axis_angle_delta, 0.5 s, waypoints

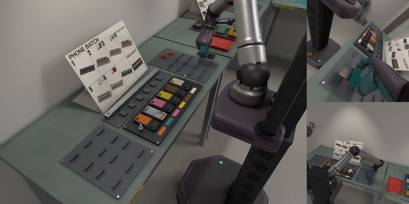R 368 -340 61, 1 -8 -100, -3 100 -8, 40, tips 15 20 124, 24 75 125, 6 75 125, -10 42 56, -22 41 51. Camera 5 819 737, 39 -64 -67, -85 -52 0

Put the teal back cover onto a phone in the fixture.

position: 0.9 19.3 0.8; rotation: 0.96 -0.02 -0.27 2.0; gripper: 2.5; thumb: 0.1 1.2 -0.2; index: -0.1 -0.7 -0.1; middle: 0.0 -0.6 -0.1; ring: 0.0 0.0 0.0; little: 0.1 0.0 0.0
